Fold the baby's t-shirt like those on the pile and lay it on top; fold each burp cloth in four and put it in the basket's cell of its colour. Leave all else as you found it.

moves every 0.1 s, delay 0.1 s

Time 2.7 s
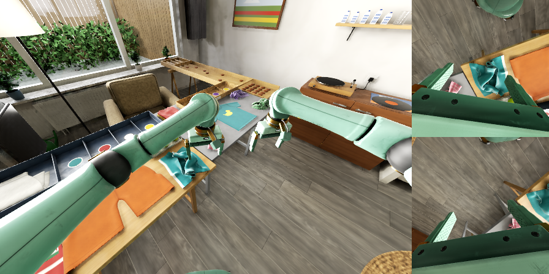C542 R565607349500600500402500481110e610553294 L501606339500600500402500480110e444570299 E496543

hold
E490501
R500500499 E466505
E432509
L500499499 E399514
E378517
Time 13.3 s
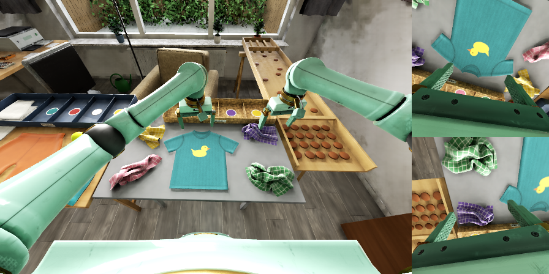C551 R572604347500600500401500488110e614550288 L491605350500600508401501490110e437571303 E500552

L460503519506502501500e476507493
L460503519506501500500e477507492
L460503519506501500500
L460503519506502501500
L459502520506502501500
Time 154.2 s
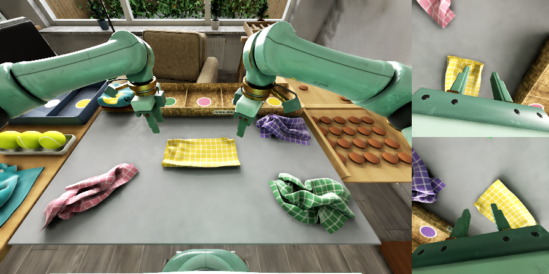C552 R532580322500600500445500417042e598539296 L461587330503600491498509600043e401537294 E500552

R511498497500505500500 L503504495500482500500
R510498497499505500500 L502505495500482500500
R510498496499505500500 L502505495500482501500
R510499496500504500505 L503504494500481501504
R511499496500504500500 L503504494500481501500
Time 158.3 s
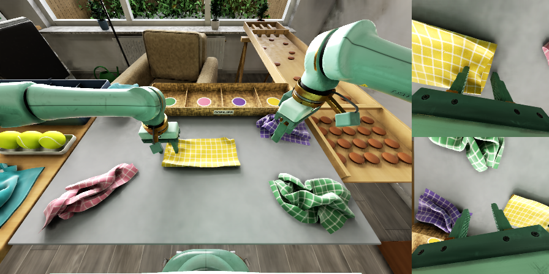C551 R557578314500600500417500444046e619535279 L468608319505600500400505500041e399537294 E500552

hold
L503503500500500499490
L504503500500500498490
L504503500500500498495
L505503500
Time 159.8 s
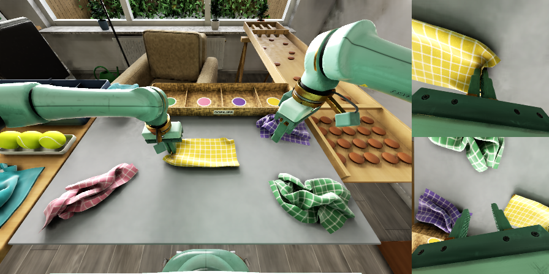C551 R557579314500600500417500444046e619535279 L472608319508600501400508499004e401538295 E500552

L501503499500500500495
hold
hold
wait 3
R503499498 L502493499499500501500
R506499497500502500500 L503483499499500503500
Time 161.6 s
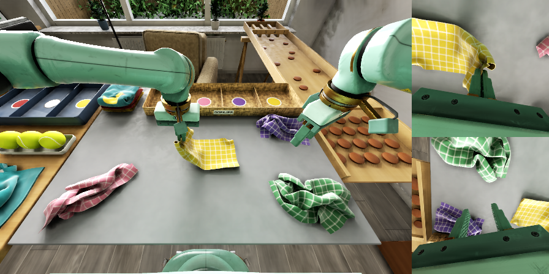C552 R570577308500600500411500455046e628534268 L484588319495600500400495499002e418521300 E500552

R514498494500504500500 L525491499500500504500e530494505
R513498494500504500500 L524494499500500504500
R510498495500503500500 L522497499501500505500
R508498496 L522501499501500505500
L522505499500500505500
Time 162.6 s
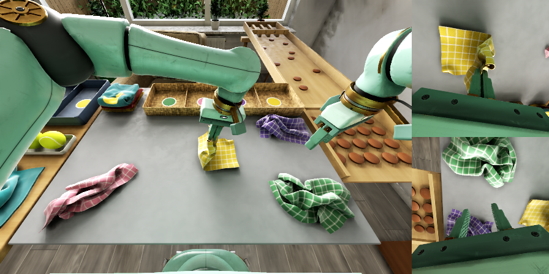C551 R577576305500600500408500461046e632534260 L508588319477597500403477499002e451518302 E500552

L519513499500500505500
L518514499501500505500
L516516498501500505500
L516518498500500504500e525523495
L515520499500501504500e522529495
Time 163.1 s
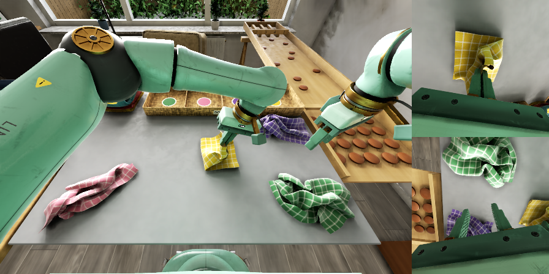C551 R577576305500600500408500461046e632534260 L518595318468595500405468499002e467524300 E500552

L513520499501501504500e521529494
L508513499501500503500
hold
hold
hold
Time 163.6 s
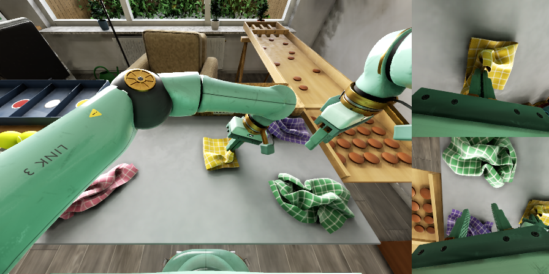C551 R577576305500600500408500461046e632534260 L523603318463593501407463499002e476535297 E500552

hold
L502502498500500502500e505507498
L503503496500500504514e509513495
L503502495500500503510e507513497
L500498496500500502506e501505499
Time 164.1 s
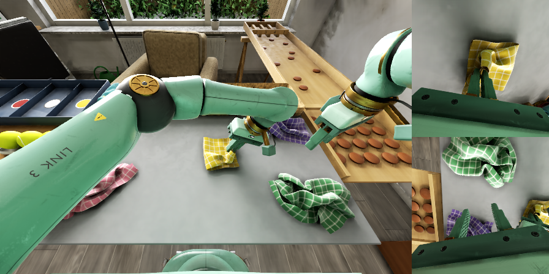C552 R577576305500600500408500461046e632534260 L524604317460592500408460499016e477537296 E500552

L498498497
L500497497
L506497495e502512498
L510497495e503536494
L506499498e502535495
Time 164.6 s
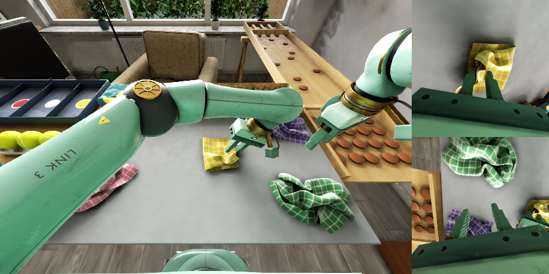C551 R577576305500600500408500461046e632534260 L525603315459591501409459499022e478540296 E500552

L501500501501500500500e500518497
hold
hold
L501494498500500496500
L501487498500500492500e484487511
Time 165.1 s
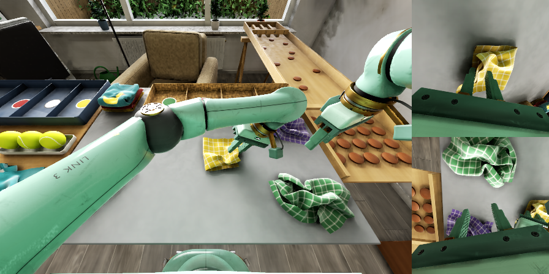C551 R577576305500600500408500461046e632534260 L526602315459591501409459499022e479549295 E500552

L500480498500500489500
L500476498499500486507
L496474499499500485500
L490474500500500487515
L481478500500500490500
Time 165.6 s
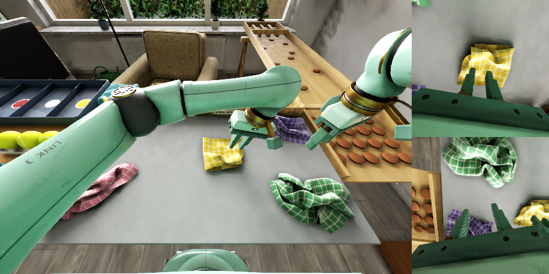C551 R577576305500600500408500461046e632534260 L526592314479598501402479500022e466543301 E500552

L473481500500500492507e459499509
L468485501499499493500
L466488502499499494505
L465491502499500495500
L466492502499500495500e461504499
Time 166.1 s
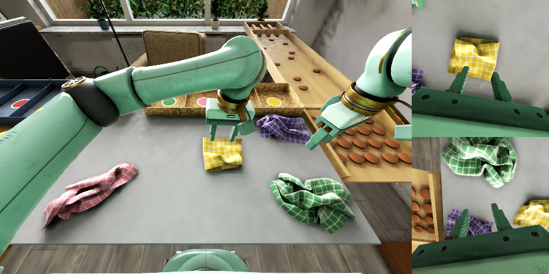C552 R577576305500600500408500461046e632534260 L513583315494600501400494499048e445542305 E500552

L472495502499500497500e469506497
L480497502500500498500
L490499501
L496500500500500500505
hold
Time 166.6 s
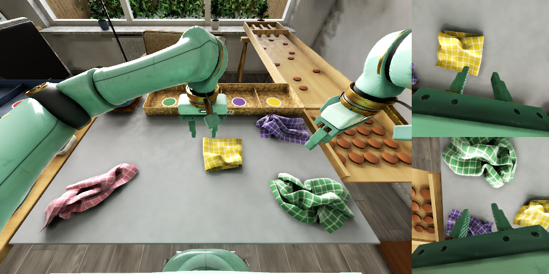C551 R577576305500600500408500461046e632534260 L500581316501600501400501499048e430544305 E500552

hold
L500500499500500500497
hold
hold
L500499500
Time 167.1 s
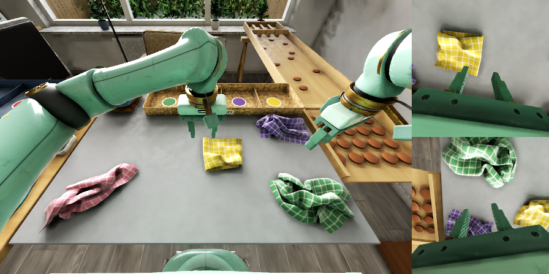C551 R577576305500600500408500461046e632534260 L500581316500600501400500499050e430545304 E500552

hold
R498499500500501500500 L499499499
R491499502500502500500 L494499499500502500500
R481500504500503500503 L487498498500504500500
R470502507500505500500 L479498498500505500500
R462503508500506500493 L473497497500507500500
R459504509500507500500 L471497496499508500500e474503494
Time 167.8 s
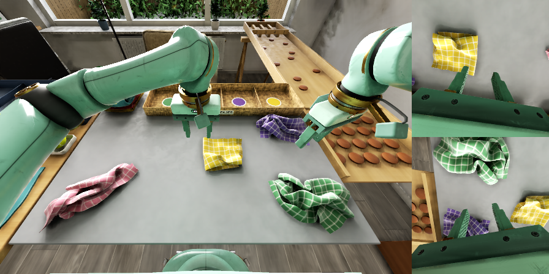C551 R570577307500600500406500465049e628533267 L495580316501600501400501504050e425544304 E500552

R458505509500507500500 L470497496499508501500e475504493
R458507508500507500500 L470497496500507501500
R459507508501507501497 L470497496500507500500
R459509507501507501500e469504527 L470497496500508500500
R459510507501507501500e468506526 L470497497500508501500e473493488
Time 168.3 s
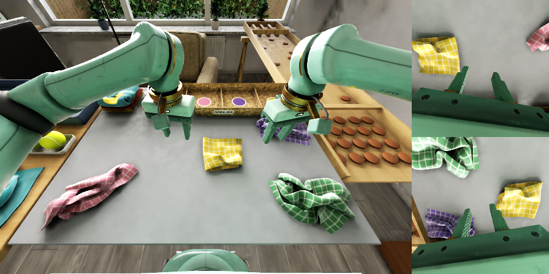C551 R549580311501600499403500478039e614532284 L480579314501600501402501518050e411545299 E500552

R459511506500507500500e467505524 L471497497500507501500
R459512505500507500500 L471497497499507500500
R459512505501506500500 L471496496499508500500
R460512505501506500503 L471497496500508500500
R461514504501506499500 L471497496500507501500e476494483
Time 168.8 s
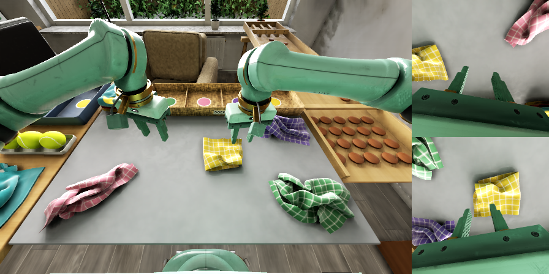C551 R527586315501600499401501490039e596534297 L464577313501600500405501531050e398544292 E500552

R461517503500505498495 L470497497500507501500
R462519503500504498500 L471496497500508500500
R465520503501504498500e462513509 L472497497500507500500
R472517502501504498500 L478497497500506501500
R481512501 L484498498500504501500
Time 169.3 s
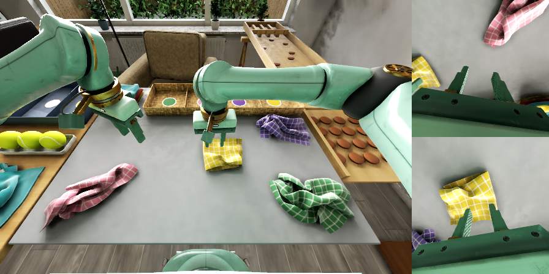C551 R508595317505600499400505499037e575537304 L449576311501600501410501544050e386543283 E500552

R491505501 L492498499500502500500
R497502500
hold
hold
hold
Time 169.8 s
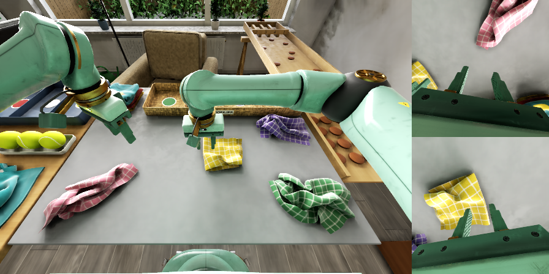C552 R502598317506600499400506501037e569539304 L445575311501600500412500548050e383543280 E500552

hold
L501500499
hold
hold
R500499499
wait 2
R500503500
R500508500
R500512499
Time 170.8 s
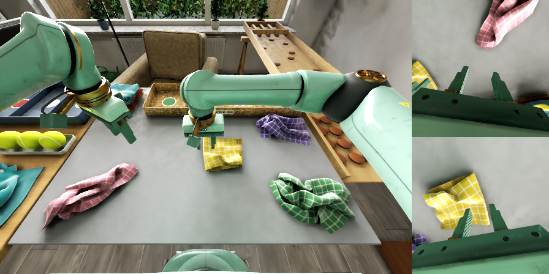C551 R502598317506600500400506501037e569539305 L445576311500600500412500547050e383543280 E500552

R501515499
R500516500
R500516500
R500513499
R500509499500501500494
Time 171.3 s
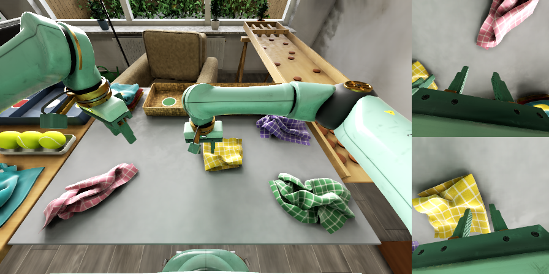C552 R502606317506600499400506501037e569545304 L445576311500600500412500547050e383543280 E500552

hold
R501503500500500500494
R502503500500500499500
R502502500500500499493
hold
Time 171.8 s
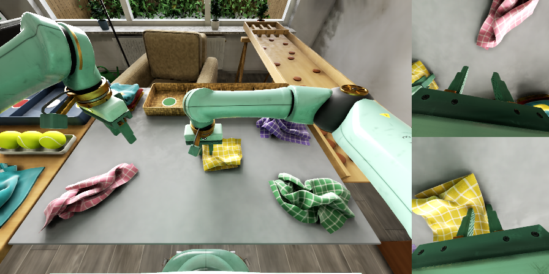C551 R502608317506600500400506501026e569546304 L445576311500600500412500547050e383543280 E500552

R502502500500500500490 L501499500
R502502500500500499490
R503503500500500499497
hold
R503503500
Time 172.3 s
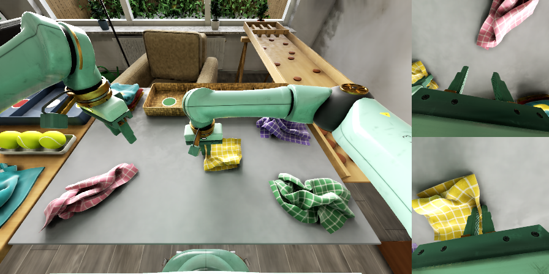C551 R503608317507600500400507501006e569545304 L445575311500600500412500547050e383543280 E500552

hold
R503503500500500499500
hold
hold
hold
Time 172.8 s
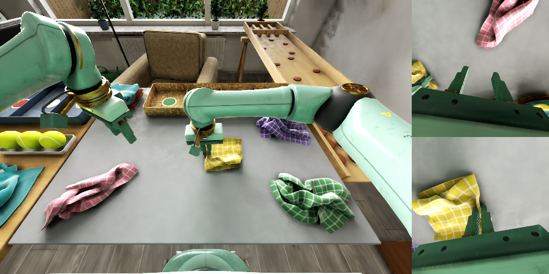C551 R503608318508600500400508501006e569545304 L445575311501600500412500547050e383543280 E500552

R504495499500500501500
R507486499500499502500
R509475500500498503495
R511467501500498503500e517485498
R513465501500497504500
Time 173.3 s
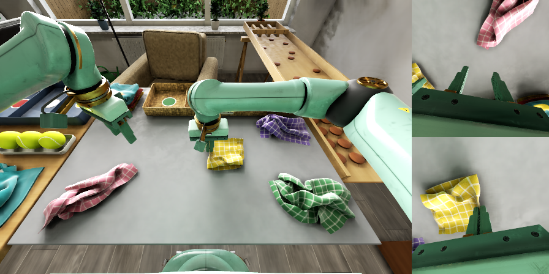C552 R506601317505600500400505499002e573542304 L445575311500600500412500547050e383543280 E500552

R515466501500496504500
R517468502501493502500
R517468503502488500500
R519469505503485499500
R521470507503484499500
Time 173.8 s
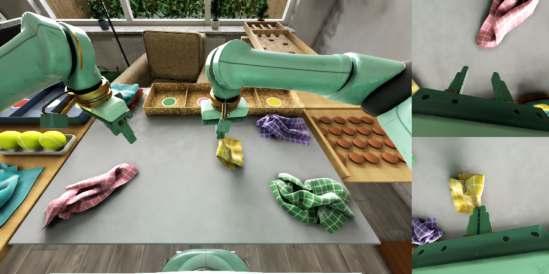C551 R514584319500600502401500486002e583534302 L445576311501600500412500547050e383543280 E500552

R522471509504485499500
R522473509504485498500
R522477510504484498500e516496493
R523480511503484498500e516500493
R525486512504485498500
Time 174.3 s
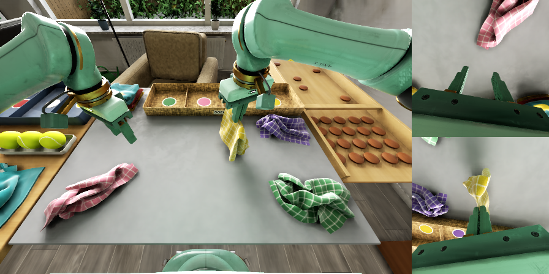C551 R526570324500600509409504458002e592528298 L445576311501600500412500547050e383543280 E500552

R525490513505486497500
R526493515507486496500
R527493518507486495500
R529494520507487495500
R530494523508487495500
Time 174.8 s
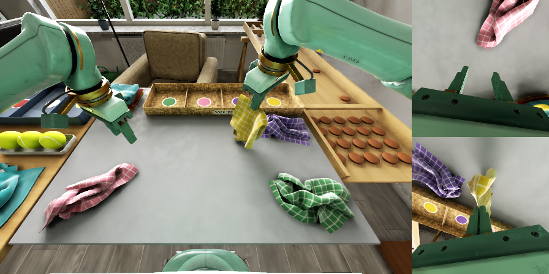C551 R540566332503598520424515437002e601530294 L445576311501600500412500547050e383543280 E500552

R529494524508487496500
R528495525507488496500e512518493
R528496525507488496500
R528496527507488495500
R527496527508488495500
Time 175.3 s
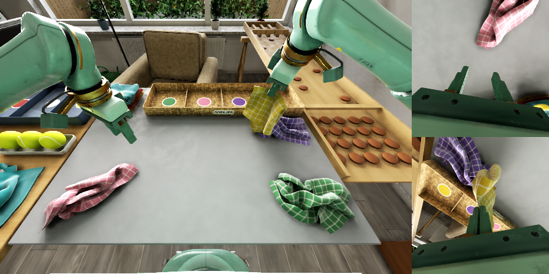C552 R555563345504594533441528424002e608537290 L445576311501600500412500547050e383543280 E500552

R526497527508488496500
R526498527507487496500
R525498528507487496500
R524498530508488495500
R523498531509489495500
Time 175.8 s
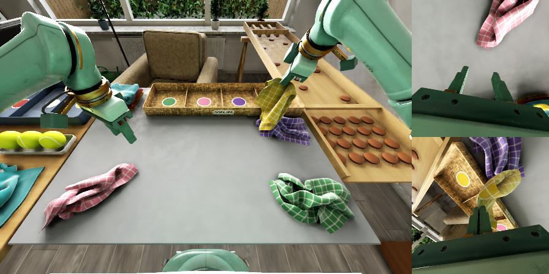C552 R569562360502590544462541417002e610545287 L445576311500600500412500547050e383543280 E500552

R522499531510490494500
R521500531510492494500
R520500532510493494500
R519501533510492495500
R517502534510492495500
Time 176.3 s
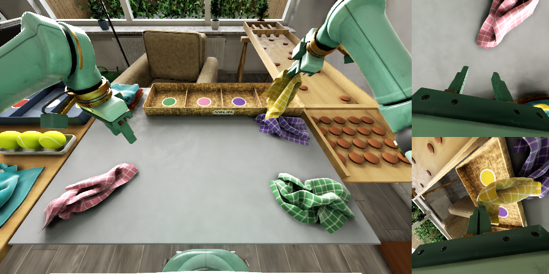C551 R580562377502582558481557420002e608551288 L445576311500600500412500547050e383543280 E500552

R515503535510493495500
R512504536510494495500
R509505535510495495500
R505508535509496496500
R503511533508497497500
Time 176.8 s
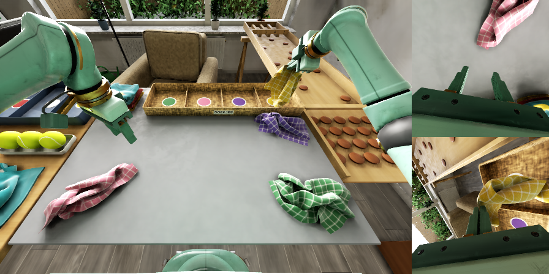C552 R588565395502572569495569428002e603553291 L445576311500600500412500547050e383543280 E500552

R502511526507498498500
R501508518505499499500
R499504509
hold
R498498500501500500500
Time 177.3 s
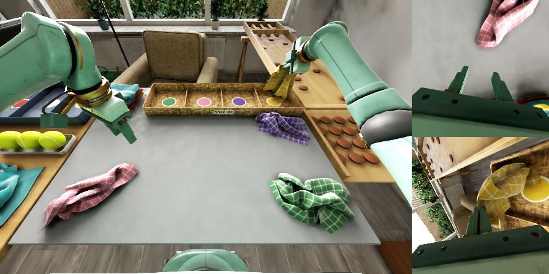C552 R589570405502567575499575433002e597553295 L445576311500600500412500547050e383543280 E500552

hold
R500499499
hold
hold
hold
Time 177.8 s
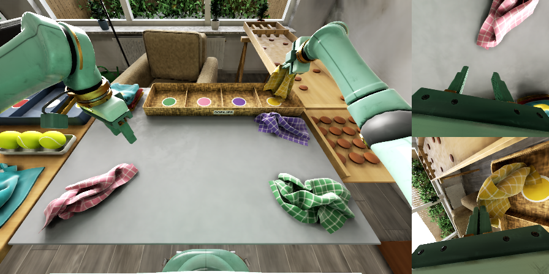C552 R589570405502566575499575434002e597553295 L445576311500600500412500547050e383543280 E500552

hold
hold
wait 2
R499490498
R499480495499500500500
R500469491497500500500
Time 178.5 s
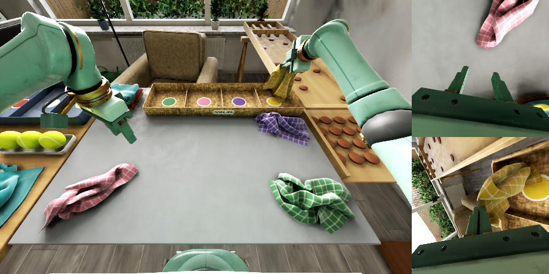C552 R588567405502566575499575434002e597553295 L445576311500600500412500547050e383543280 E500552

R499463486496500500500
R495466478494500500500
R490473472492500500500
R483481469492500500500
R475487469492499500500
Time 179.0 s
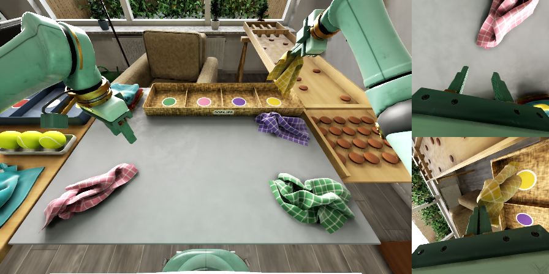C551 R585552395502573568499568427002e599546295 L445576311500600500412500547050e383543280 E500552

R470491469491499500500
R468493471491500500500
R466497472492500500500
R465501472493500500500
R465502473494500500500
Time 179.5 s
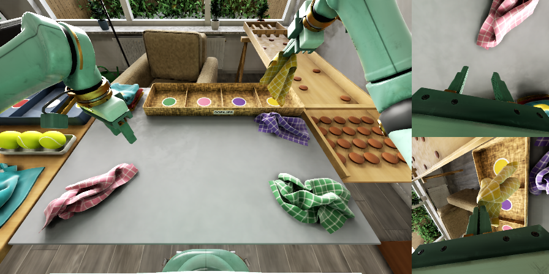C551 R570548380502581558499558419002e599544295 L445576311500600500412500547050e383543280 E500552

R464502474494500501500
R464502476494500501500
R463502476494500500500
R463502476495499500500
R462502477495499500500
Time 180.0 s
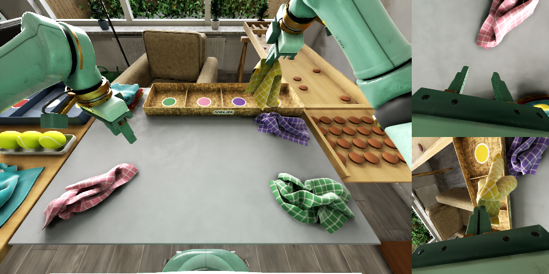C552 R551549368502586551499551414002e595542297 L445576311500600500412500547050e383543280 E500552

R462503478495500500500
R462504478495500500500
R462504478495500501500
R462504479495500501500
R462504480495500500500
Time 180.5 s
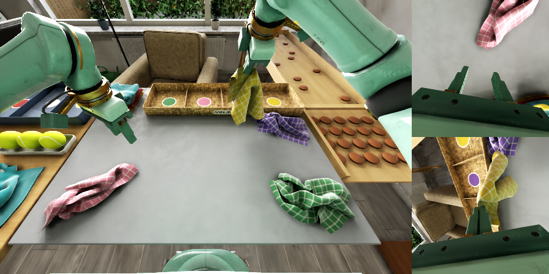C551 R531551357501590544498544410002e588536300 L445576311500600500412500547050e383543280 E500552

R461505481495500500500e474492507
R461506482494500501500
R462508483494499501500
R464512486495499500500
R466519489496500500500
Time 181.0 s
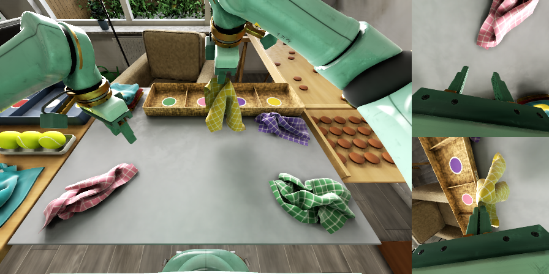C552 R511555348501594535499535406002e575531304 L445575311500600500412500547050e383543280 E500552

R470527491497500500500
R477532491497500501500e482523502
R486535486496500501500
R495535480496500501500
R499533474495500500500
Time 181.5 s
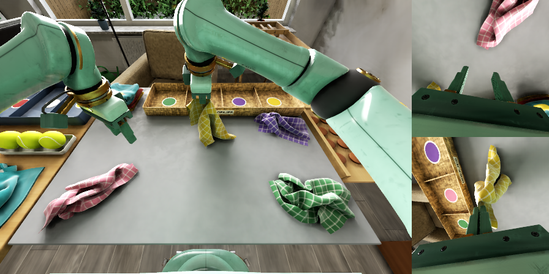C552 R499571342501596528498528404002e564538305 L445576311500600500412500547050e383543280 E500552

R501531470495500500500
R500529468495500500500
R500528468495500500500
R500527467495500500500e504517497
R500526467495500500500e504518497
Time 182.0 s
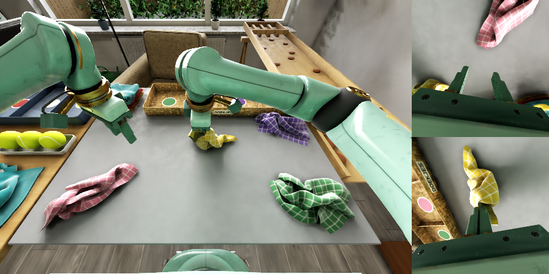C551 R499587327501598521498521402002e568547304 L445575311501600500412500547050e383543280 E500552

R500526466495500500500e503516497
R500525465496500500500e502514497
R499523464e500514496
R499521465e498513497
R499516470e498510498
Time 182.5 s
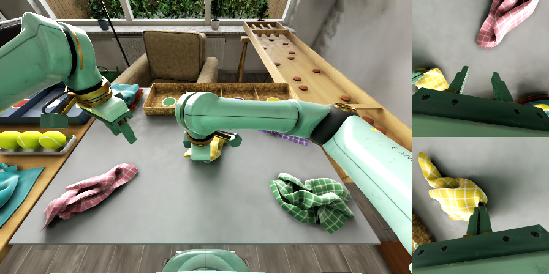C551 R499600309500599516498516401002e570555302 L445576311500600500412500547050e383543280 E500552

R500511479499499500500
R500505489
hold
hold
hold
R500499500500500500515 L502500501500502500500
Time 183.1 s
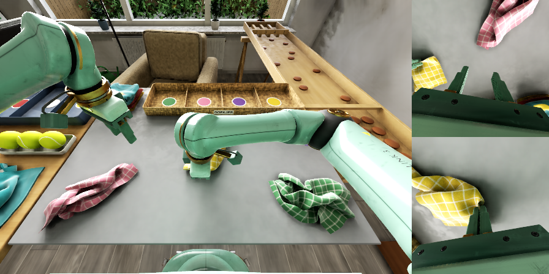C551 R498604301500599515499515401002e569558302 L445575311500600500412500547050e383543280 E500552

R500498501500500500520 L505500503500504500500
R500497503 L508501504500505500500
R500497502 L510502505500507500500
R500495494 L511503506500508500500
R501492487500501500506 L511502506500508500503
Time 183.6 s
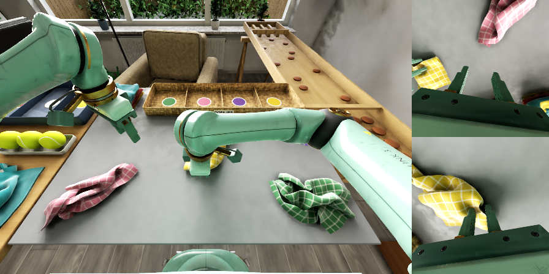C551 R498603302500599515499515401022e569558302 L448576312501600500416500554050e386544283 E500552

R505485489499505500500 L511502506500507500500e509500508
R511479495498509501506 L510502506501507500497e508498507
R518477502498512502500 L510502506501508500500
R524478507498513502506 L511502505500508500497
R527480510497513501500 L512502506500508500500
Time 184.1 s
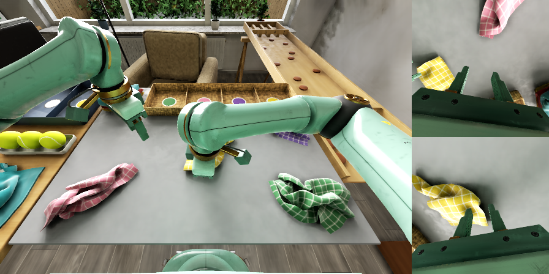C551 R503596299500599513488513402034e573549303 L453578316500600500424500565048e391545287 E500552

R529481510497513501500e529485494 L511502506500507500500
R528482511497513501500e529488493 L510502506500507500500
R528483512496512500504 L510502506501508500500
R528485514496512500500 L511503506501508500503
R528485516496512500500 L511502506500507500500
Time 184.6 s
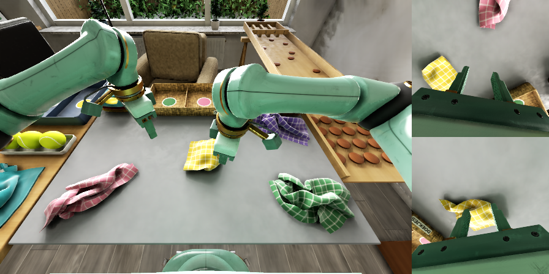C551 R517586305500600507465507407044e588541300 L459579319500600500434500575048e396547291 E500552

R527486517496511500500 L511502506500507500496e510500506
R526487517496511500500 L510501506500507500495e509498506
R521491514497509500500 L508501505500506500500e507500504
R515494511498506500505 L506500503500504500500e505501503
R507497506500503500500 L503500501501502500500
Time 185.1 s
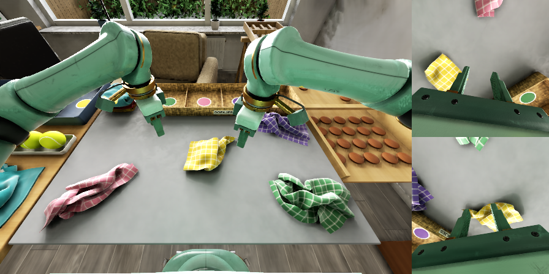C552 R531580313500600500447500415044e599536295 L464580323500600500444500583046e401547294 E500552

R502499501500501500500
R500499499500500500497
hold
hold
hold
R497500501500496500500 L498499500500504500500
